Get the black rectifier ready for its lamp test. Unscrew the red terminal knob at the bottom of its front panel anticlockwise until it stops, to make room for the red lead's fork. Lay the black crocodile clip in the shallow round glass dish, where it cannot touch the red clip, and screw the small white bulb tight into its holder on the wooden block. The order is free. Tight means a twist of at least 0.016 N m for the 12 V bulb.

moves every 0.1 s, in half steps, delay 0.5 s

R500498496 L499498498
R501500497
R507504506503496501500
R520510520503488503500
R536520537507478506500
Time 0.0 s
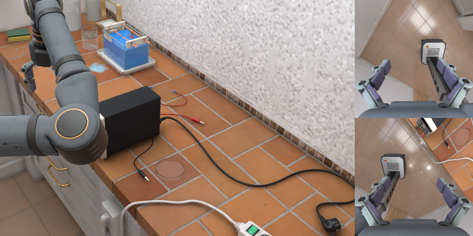C536 R436647470500600500599500488106e465621400 L264658504500600500599500488106e231576434

R555534552509470507500
R575548563511462506500
R595566568512456503500
R612586567512450502500
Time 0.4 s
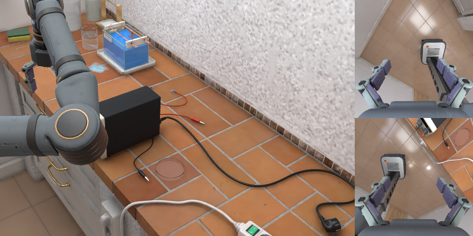C536 R437647470500600500599500488106e465621400 L264658504500600500599500487106e231576434

R625604557510448498500
R633620540506446493500
R636632522502446490500
R629636501499448487500
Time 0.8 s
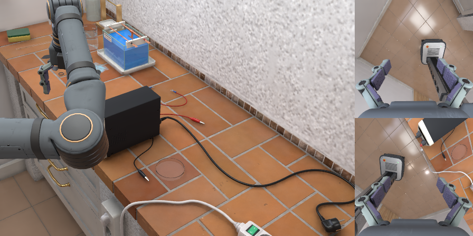C536 R445652478495600504600505505106e465626402 L264658504500600500599500487106e231576434

R617632484494454487500
R599618472492460486500
R578598468493466488500
R553570472493476490500
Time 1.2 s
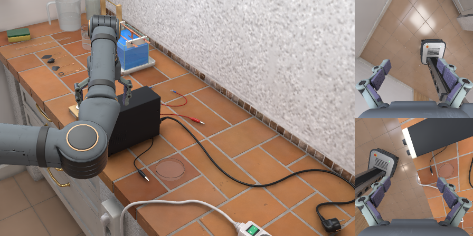C536 R464668487493600507595505532106e465635405 L264658504500600500599500488106e231576434

R531542480495484493500 L497500497
hold
R504506494
hold
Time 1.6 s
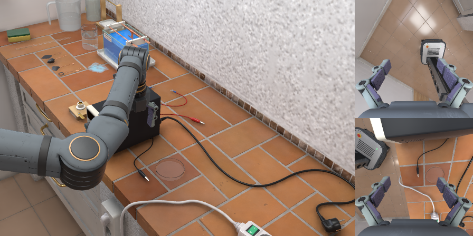C536 R482688486497600503584501554106e464643406 L264658504500600500599500487106e231576434

hold
hold
hold
hold
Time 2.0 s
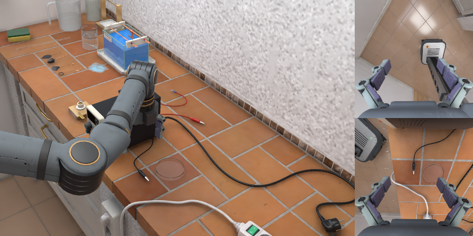C536 R488696483499600500579501561106e463646406 L264658504500600500599500488106e231576434

R498496494
R496494495
hold
R496496495
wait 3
R498514496500500500460
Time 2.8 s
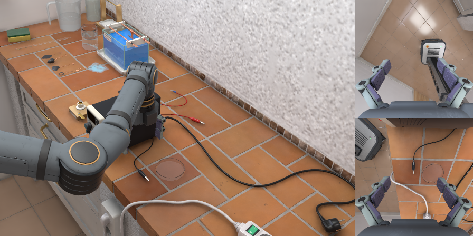C536 R488696483500600500579500561106e463645405 L264658504500600500599500487106e231576434

R498530496500500500460
R498544496500500500460
R499550498500500500460
R499550498502500499460
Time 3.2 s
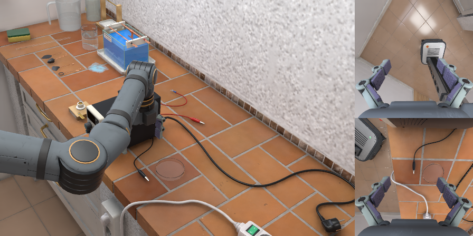C536 R487696483500600500579500562106e463645405 L264658504500600500599500487106e231576434

R498552496502500499460
R498552496502500499469
R501554497
R501552497
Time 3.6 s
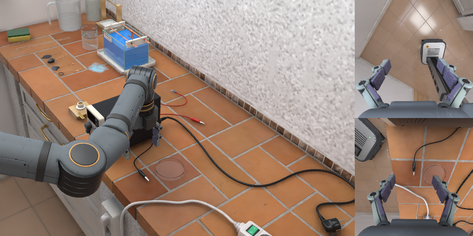C536 R487700483500600499579501562081e463647405 L264658504500600500599500487106e231576434

R499550498
R497536499
hold
hold
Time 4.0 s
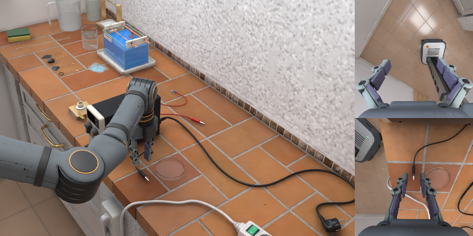C536 R488709482500600500579500562028e461651405 L264658504500600500599500487106e231576434

hold
hold
R498506496
R497512497
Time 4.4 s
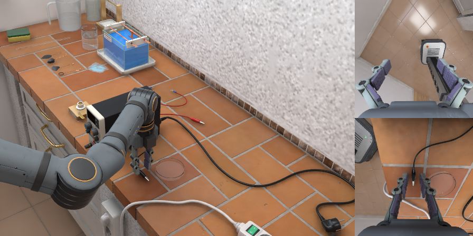C536 R488716483500600500579500562028e459657406 L264658504500600500599500487106e231576434

R497520499
R496522502
hold
R497508499
hold
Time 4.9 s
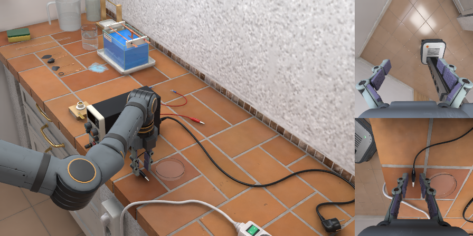C536 R488717483500600500579500562028e459658406 L264658504500600500599500487106e231576434

hold
hold
R499498498500500500480
hold
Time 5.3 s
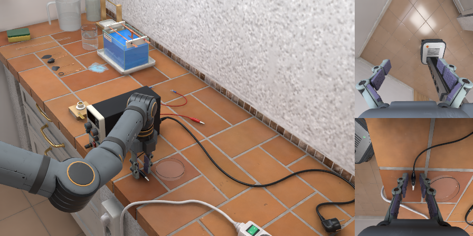C536 R487720483500600500579500562028e458660407 L264658504500600500599500487106e231576434

hold
hold
hold
hold
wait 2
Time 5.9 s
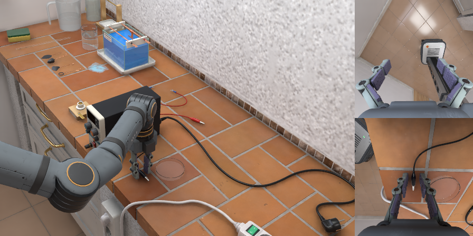C536 R487721483500600500579500562026e457661407 L264658504500600500599500487106e231576434

R498486496
R499472498
R504462498
R512460502
R531466506
R549474513
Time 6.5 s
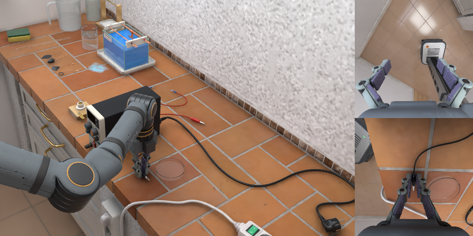C536 R487721483500600500579500562010e457661407 L264658504500600500599500487106e231576434

R565482520
R574490525
R575496526
R568504525
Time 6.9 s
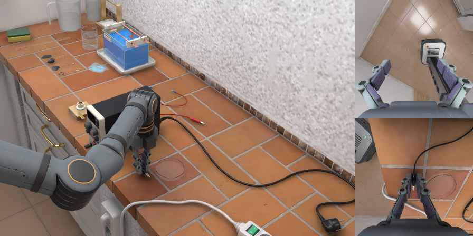C536 R488716483500600500579500562010e459658407 L264658504500600500599500488106e231576434

R551512517499500498500
R534520509
R519526503
R508528499
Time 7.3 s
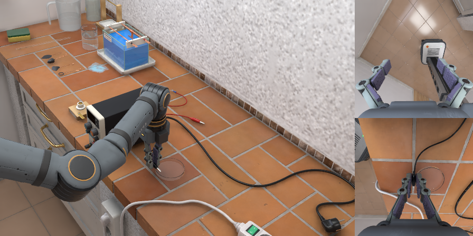C536 R497713486499600500579500561010e457661415 L264658504500600500599500487106e231576434

R501522497
R499514498
R497510497
R497508497
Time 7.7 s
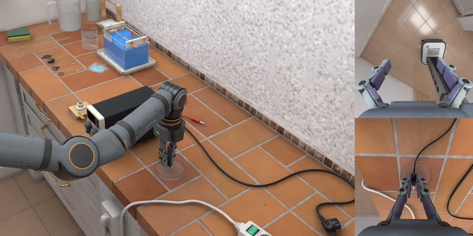C536 R507715489498600500579501561010e454661428 L264658505500600500599500487106e231576434

hold
R498502496
hold
hold
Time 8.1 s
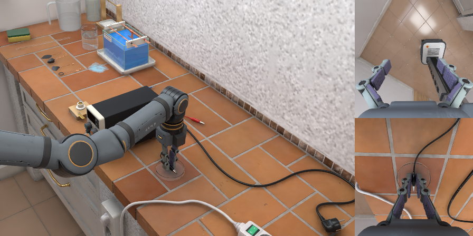C536 R508719489499600500579501561010e453661430 L264658504500600500599500487106e231576434

R498500496500500500513
hold
hold
hold
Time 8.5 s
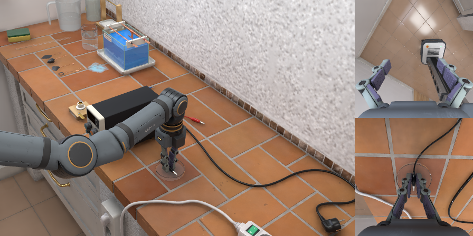C536 R508720489500600500579500561010e452662429 L264659504500600500599500487106e231576434

R499502498
hold
R499496498
R498484496
R497468497
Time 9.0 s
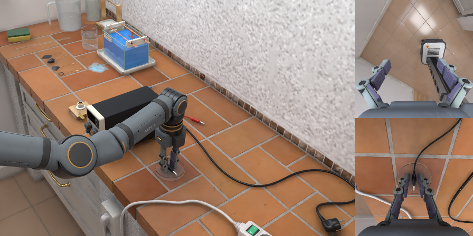C536 R508720489500600500579500561023e452662429 L264659504500600500599500487106e231576434

R497452497
R491444495
R485442491
R483450490
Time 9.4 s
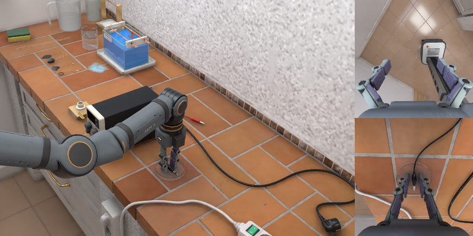C536 R508720489500600500579500561023e452662429 L264659504500600500599500487106e231576434

hold
R491482495
hold
hold
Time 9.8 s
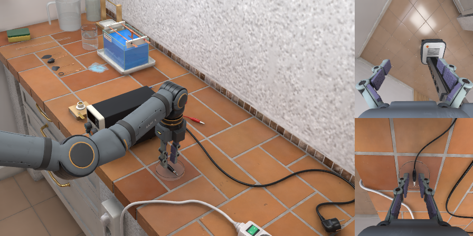C536 R507713489500600500579500561023e454661428 L264658504500600500599500488106e231576434

hold
hold
R496476511502512490497
R492454523505526481500
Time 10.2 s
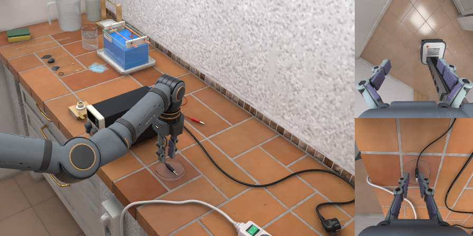C536 R506708488500600500579500561023e455659424 L264658504500600500599500487106e231576434

R487436530505536472500
R483432525506540469500
R480438515506540469500
R483444507506538469500
R484450498507538471500
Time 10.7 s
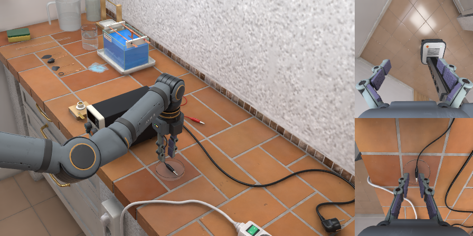C536 R505707489502600500580498559021e455659424 L264658504500600500599500488106e231576434

R484452494509538470500
R482456488509538470500
R480458485510538467500
R479462481512538467500
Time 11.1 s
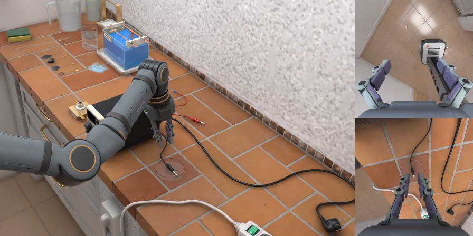C536 R503697493518598501589483541020e456660422 L264659504500600500599500487106e231576434

R477466477512536467500
R475472474514534466500
R477476471514534466500
R474480470517532464500
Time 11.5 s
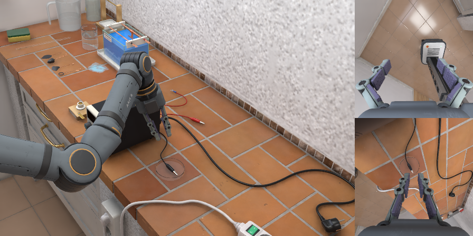C536 R501690492534594500592466522020e457660419 L264658504500600500599500487106e231576434

R474482470520532465500
R471484469522528464500
R469486468524526466500
R469490468527524467500
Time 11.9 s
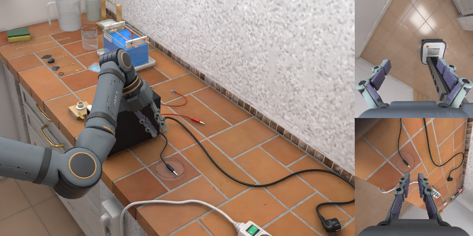C536 R498685489551586497586449502020e458659414 L264658504500600500599500487106e231576434

R467494469530524468500
R467500469532522469500
R466504471535518470500
R466506471537514471500
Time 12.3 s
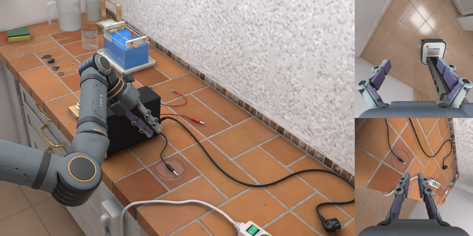C536 R494683485566575496573434482020e459658409 L264659504500600500599500487106e231576434

R465508474541512474500
R463510475542510477500
R464512478545508478500
R466512482547506482500
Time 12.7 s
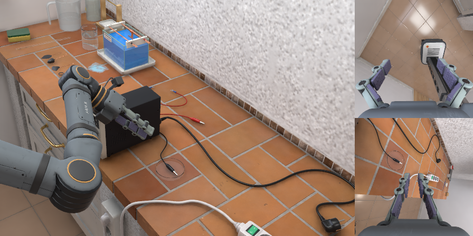C536 R489682481578562498557427463020e459657404 L264658504500600500599500487106e231576434

R469514483548504486500
R470514487549502487500
R471514489550502489500
R472514490551500493500
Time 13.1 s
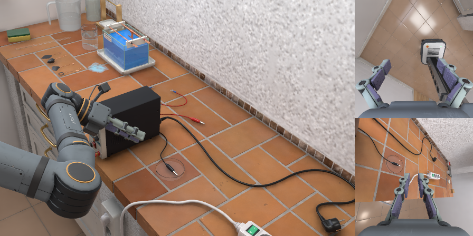C536 R483684477587550505543429444020e460654398 L264658504500600500599500487106e231576434

R474512491550500494500
R478510494550500496500
R481510495550500496500
R483510496551498497500
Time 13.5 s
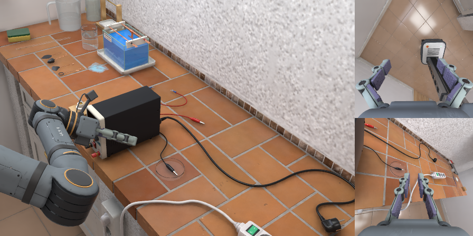C536 R478686475591539514536443427020e459655394 L264659504500600500599500487106e231576434

R484510494550498496500
R486510493551496497500
R487512490551496497500
R486512493549494496500
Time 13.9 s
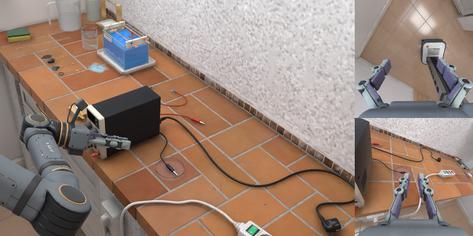C536 R474689475592531523534463414020e456661388 L264659504500600500599500487106e231576434

R486512493549494496500
R481516491550494496500
R476520491550492496500
R466534491550490496500
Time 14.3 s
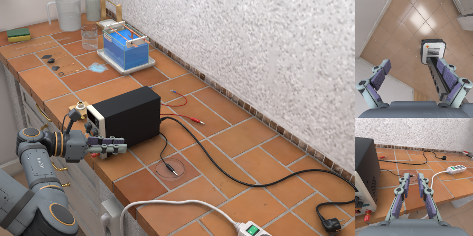C536 R472690474592522531535487407020e450667382 L264659504500600500599500487106e231576434

R454546494548486495500
R436560504540482496500
R420568513530480498500
R412574523520480502500
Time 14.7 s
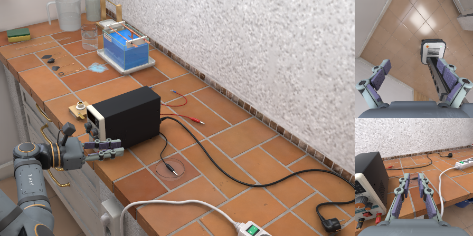C536 R470693473592510538537511408020e442673376 L264659504500600500599500487106e231576434

R409576531513478505500
R411574541508478508500
R415570546502478510500
R431562547500478511500
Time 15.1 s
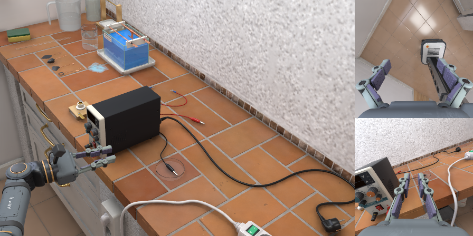C536 R463700473589497545543532416020e421685368 L264658504500600500599500487106e231576434

R451550547500480511500
R474536546
R492522543
R503512532499496503500
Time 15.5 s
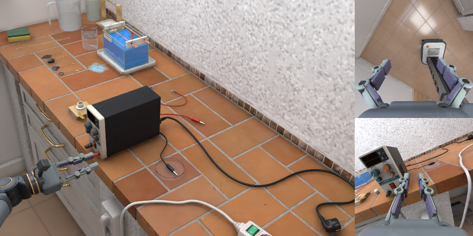C536 R449711478585495553551539423020e396693369 L263659504500600500599500487106e232576434

hold
hold
hold
hold
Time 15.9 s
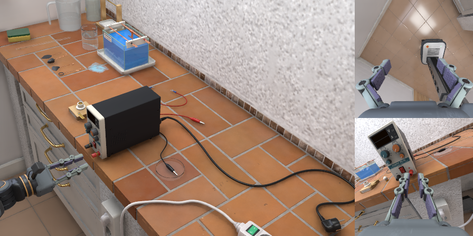C536 R441719486580499560555542428020e386695373 L263659504500600500599500488106e231576434

hold
hold
R504500498
hold
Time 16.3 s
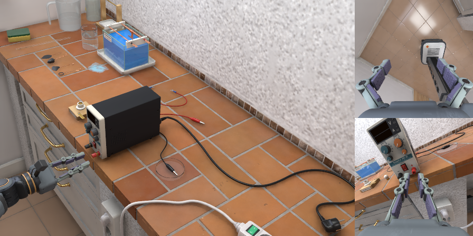C536 R442720489579500561556542428020e387697376 L263659504500600500599500487106e231576434

R504500498
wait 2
R511496506
R518494512
R525492517
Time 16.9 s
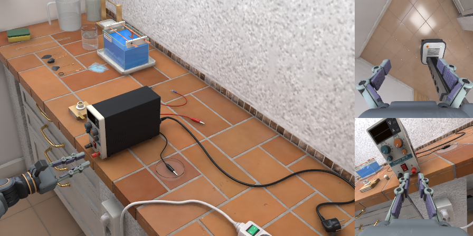C536 R442720489579500561556542429020e387697376 L263659504500600500599500487106e231576434

R528496519
R528498519
R525498517
R518498512
hold
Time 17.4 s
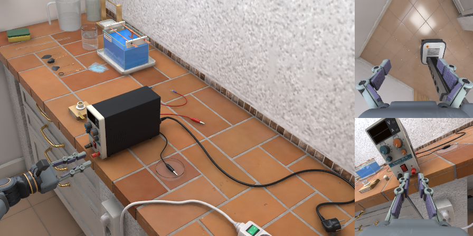C536 R443720490579500561556542429020e389697377 L263659504500600500599500487106e231576434

hold
hold
hold
R498498496
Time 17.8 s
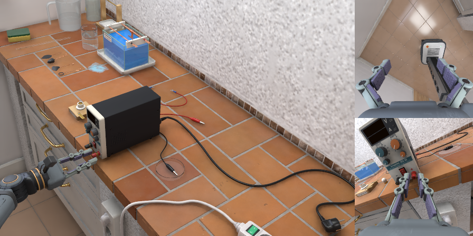C536 R447719493579500561556542429020e394698380 L263659504500600500599500487106e231576434

R498498496500500500489
hold
hold
hold
hold
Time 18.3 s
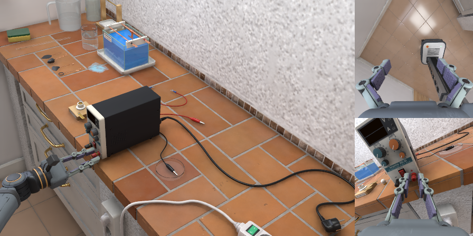C536 R449719494579500561556542428020e395698381 L263659504500600500599500487106e231576434

hold
hold
hold
R499500498473500479500
